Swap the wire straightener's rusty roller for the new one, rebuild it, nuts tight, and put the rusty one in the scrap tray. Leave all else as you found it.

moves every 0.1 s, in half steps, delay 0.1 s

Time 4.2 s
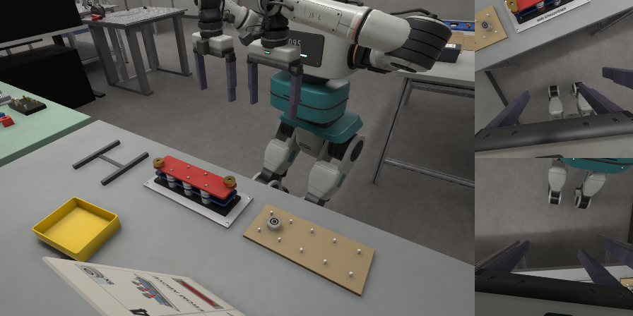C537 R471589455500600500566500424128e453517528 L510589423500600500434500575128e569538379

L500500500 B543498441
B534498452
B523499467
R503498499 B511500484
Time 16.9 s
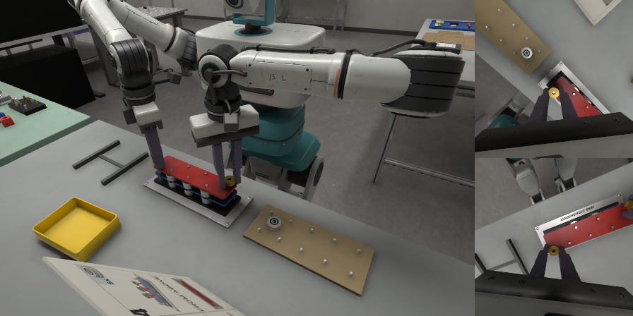C537 R443606389500600501562501422026e403519449 L489606368499600500415500447025e560538342

R499500497498390499500 L498500499501390498500e501476509
R500500500500390500500e484524497 L498500499501390498500
R500500500500390500500 L498500499501390498500
R500500500500390500500 L498500499501390498500
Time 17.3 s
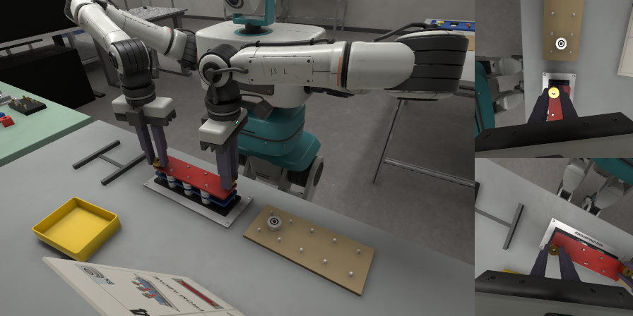C537 R442606389500600500598500482025e399524448 L489606368499600500472500404025e560534343

R500500500500390500500 L498500499500390500500e500476511
R500500500500390500500 L498500499500388500500
R500500500500390500500e491520495 L498500499500388500500e500474513
R498500499500390500500 L498500499500390500500
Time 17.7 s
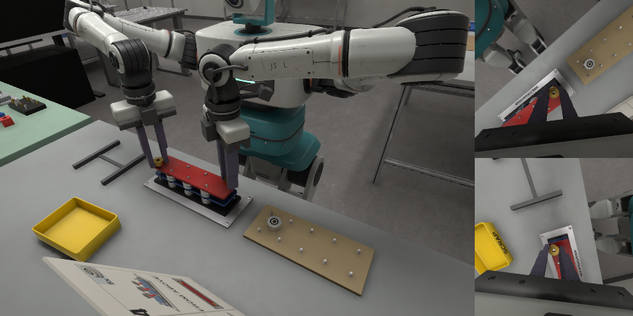C537 R443606389500600500573500569025e396531447 L489606368499600499561500421025e560528346

R498500499500390500500 L498500499500390500500e499474515
R498500499500390500500 L498500499500390500500
R499500497502390501500e496518494 L498500499500390500500e496470518
R499500497500390500500 L498500499500390500500
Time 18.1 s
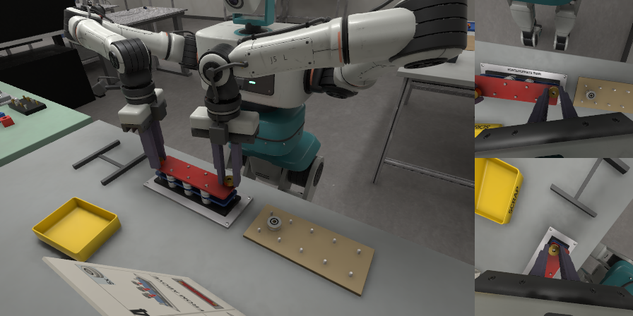C537 R443606389500600500508500600025e394535447 L489606368500600499598500481025e560524348

R499500497500390500500 L498500499500390500500e495470520
R499500497500390500500 L498500499500390500500
R499500497500390500500e497514497 L500500500500390500500e493468525
R499500497500390500500 L500500500500390500500
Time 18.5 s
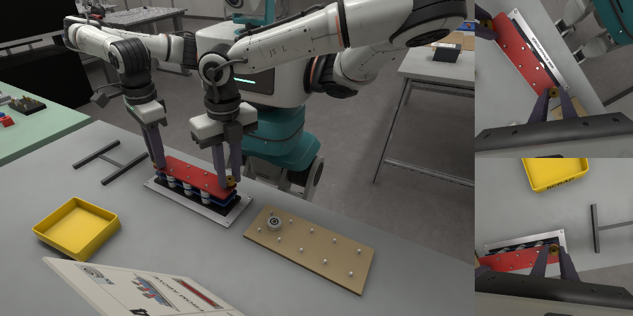C537 R443606389500600500432500573025e393539446 L489606368500600499580500560025e559518353

R499500497500398500517 L500500500500398500517e493468527
R499500497500436500500 L500500500500436500500
hold
R499500497500496500500
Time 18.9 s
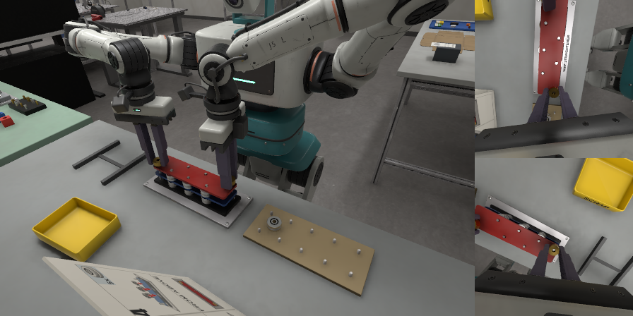C537 R442606389500600500403500523026e392542445 L489606368500600499533501594028e558511358

hold
L500500500
R502500501500508500500 L500500500500508500500
R502500501500546500500 L500500500500546500500
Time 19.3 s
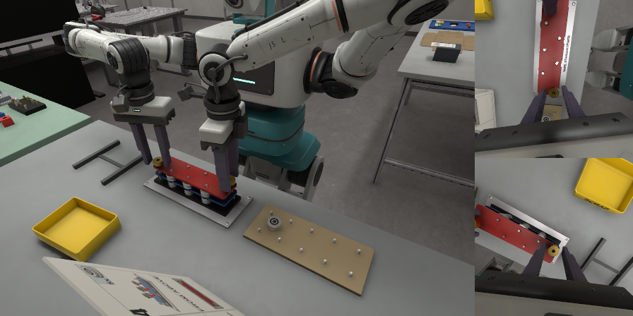C537 R442606389500600500403500524042e392542445 L489606368500600499535501594042e558512358

R500500500499588502500 L500500500500586500500e505526479
R500500500499606502500e504478506 L500500500500606500500
R500500500500610500500 L500500500500610500500
R500500500498610499500 L500500500500610500500e504532476
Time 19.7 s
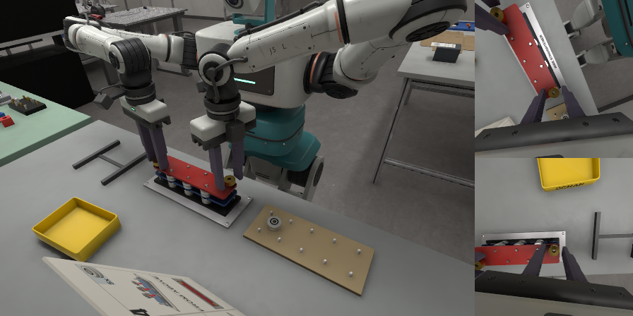C537 R442606389499600500436500576042e393539445 L489606368500600499583501555042e559516354

R501500498498610499500 L501500498500610500500
R500500500500610500500e506476506 L500500500500610500500e502528482
R500500500501610498500 L500502500500610500500
R500500500500610500500 L500500500500610500500e501526485
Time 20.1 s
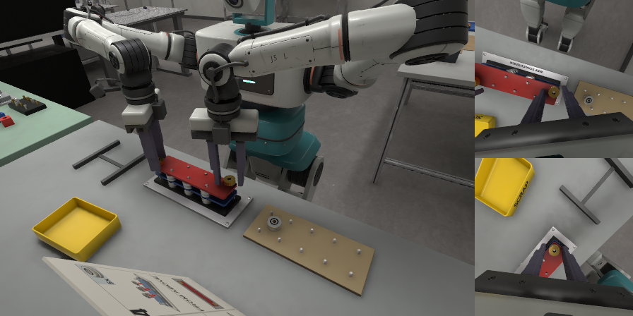C537 R442606389500600500523500597042e395534446 L489606368499600499594500466042e560525348

R500500500500610500500 L500500500500610500500
R500500500500610500500e511474506 L498500499500610500500
R500500500498610499500 L500500500500610500500
R500500500500610500500 L500500500500610500500e499520491
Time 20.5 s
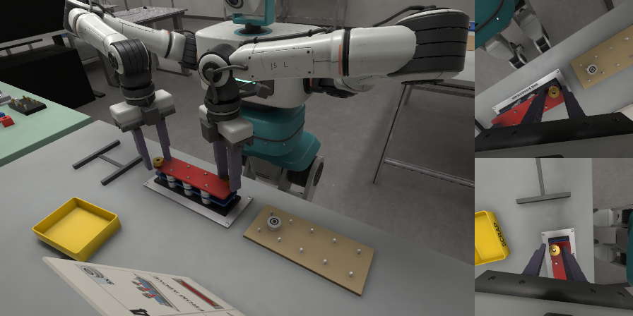C537 R442606389500600500588500548042e397529448 L488606368499600500538500407042e560531345

R500500500500610500500 L500500500500610500500
R500500500500610500500 L500500500500610500500
R499500502500610500500e515470505 L500500500500608500500e499520491
R500500500500610500500 L500502500499608502500
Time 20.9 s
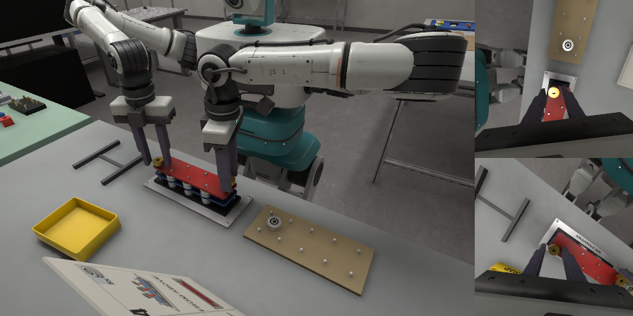C537 R442606389500600500597500478042e398525448 L488606368500600501467501406042e560535343

R502498501500610500500 L500500500499610502500
R500500500500610500500 L500500500500610500500e496518494
R500500500500610500500e526466505 L500500500500610500500
R500500500500610500500 L499500502500610500500
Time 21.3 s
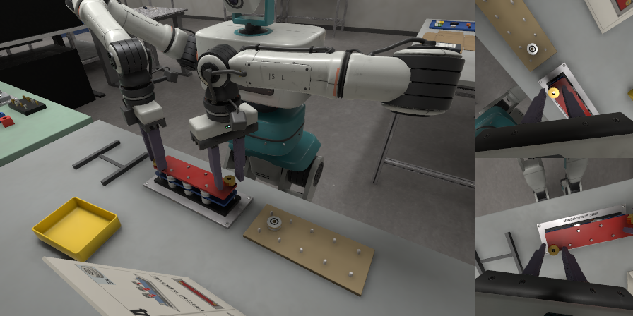C537 R442606389500600500549500413042e402519449 L488606368500600501408500460042e559539342

R500498500500610500500 L502500501499610502500
R500500500500608500500 L500502500499610502500e498518495
R500500500500608500500 L501500498500610500500
R500500500500610500500 L500500500500610500500e497512497
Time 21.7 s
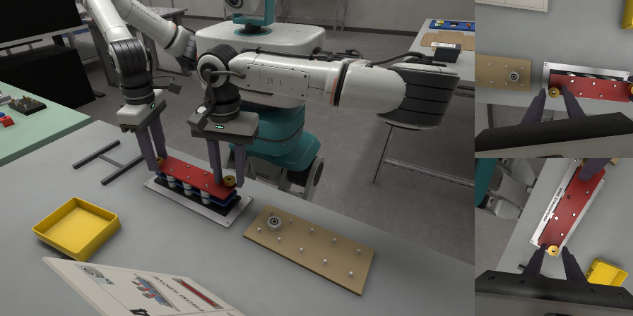C537 R442606389500600500469500405042e408512450 L489606368500600500409500541042e558543340

R500500500500602500500 L500500500500602500500
R500500500500564500500 L500500500500564500500
L500500500500524500500
hold
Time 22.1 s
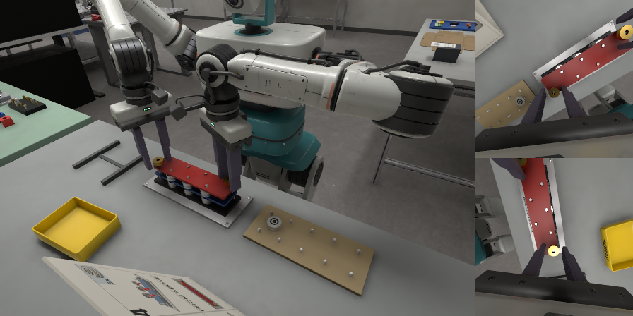C537 R443606389500600499421500439042e415506451 L489606368501600500449500586042e557546340

R500500500502500501460 L500500500500498500460
R500498500500500500460 L500500500500498500460
R500500500500500500460 L500500500500500500460
R500500500500498500461
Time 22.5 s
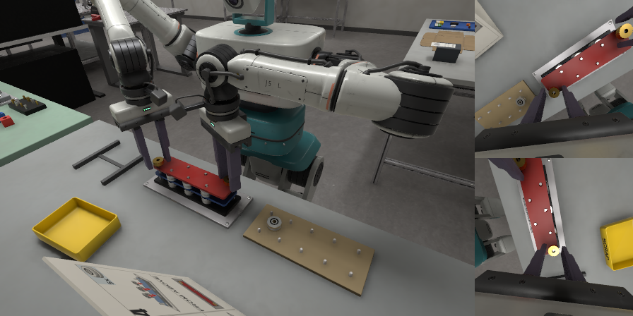C537 R443606389500600500421500439028e415506451 L489606368501600500448500586036e557546340

L500500500500500500474
R498500499500500500500
hold
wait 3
R498500499500454500500 L500500500500454500500
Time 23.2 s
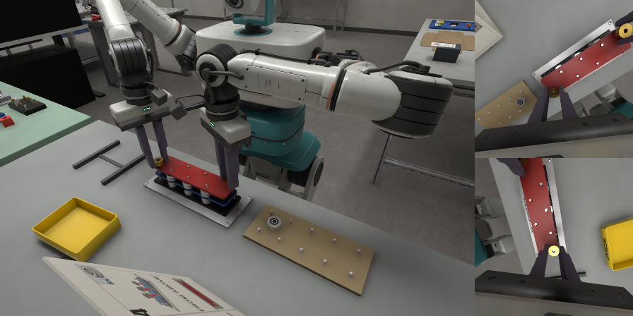C537 R443606389500600500421500439026e415506451 L489606368501600500448500586025e557546340

R498500499500408500500 L500500500500408500500e505484504
R498500499500392500500 L500500500500390500500
R501500498500390500500 L500500500500390500500
R501500498500390500500e473528497 L500500500500390500500e504480506
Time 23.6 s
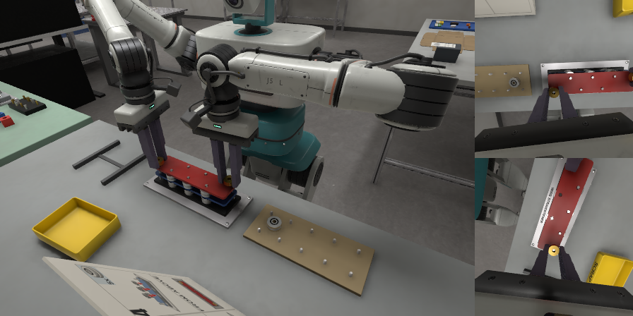C537 R443606389500600500484500401025e407513450 L489606368500600501404500527025e558543340

R501500498500390500500 L500500500500390500500
R501500498500390500500 L500500500500390500500e504476508
R501500498500390500500 L500500500500390500500
R501500498500390500500 L500500500500390500500
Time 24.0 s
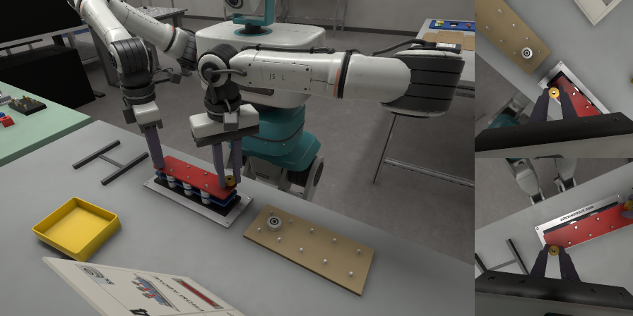C537 R442606389500600500562500421025e402519449 L489606368499600500415500447025e560538342

R501500498500390500500e482528496 L498500499501390498500e499478508
R501500498500390500500 L498500499501390498500
R501500498500390500500 L498500499500390500500
R501500498500390500500e487524495 L498500499500390500500e500476511
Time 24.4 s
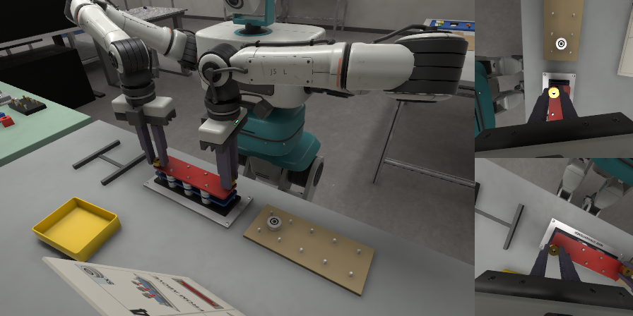C537 R442606389500600500598500482025e399524448 L489606368499600500472500404025e560535343

R501500498500388500500 L498500499501390498500
R501500498500388500500 L498500499500390500500e498474512
R501500498500390500500 L498500499500390500500
R501500498500390500500e491520497 L498500499500390500500e497472514
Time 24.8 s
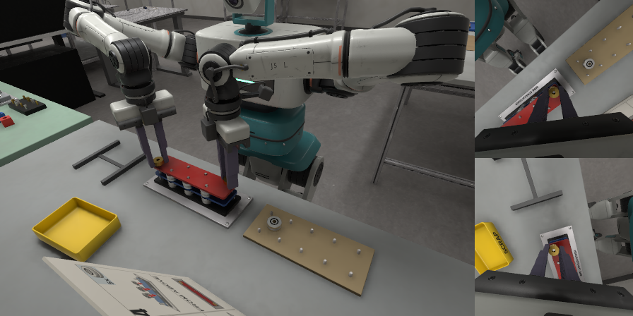C537 R442606389499600500579500561025e396530447 L489606368499600500552500414025e560530345

R501500498500390500500 L498500499500390500500
R501500498500390500500 L498500499500390500500
R501500498500390500500e493518495 L498500499500390500500e496470518
R501500498500390500500 L498500499500390500500
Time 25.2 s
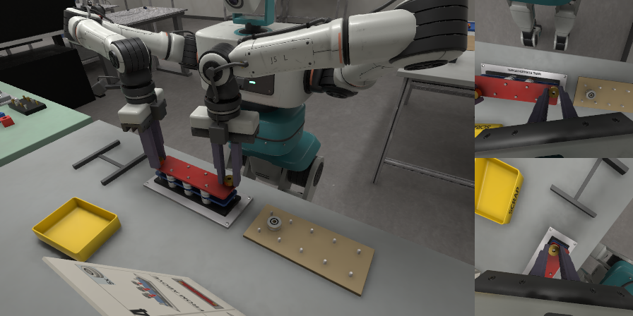C537 R442606389500600500498500600025e394536446 L489606368500600499600500491025e560523349

R501500498500390500500 L498500499500390500500
R501500498500390500500e496518494 L500500500500390500500e494468523
R501500498500390500500 L500500500501390498500
R501500498500390500500 L500500500501390498500e493468527
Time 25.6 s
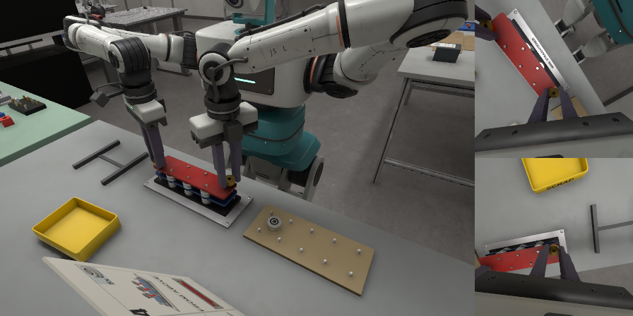C537 R442606389500600500425500566025e392540445 L489606368500600499574500567025e559516354

R501500498500396500517 L500500500500396500517
R501500498500436500500 L500500500500436500500
R501500498500478500500 L500500500502478501500e497490508
hold
